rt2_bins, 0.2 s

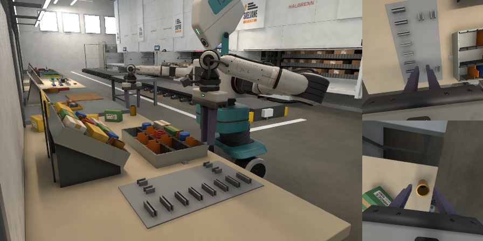R 335 -672 908, 0 0 -100, -99 -12 0, 72. L 337 372 987, 0 0 -100, 12 -99 0, 24. Base. Camera 747 1058 1259, -40 -88 -25, -91 41 1

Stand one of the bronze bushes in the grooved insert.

0 128 128 126 128 128 128 112 128 128 128 128 128 128 207 128 128 128
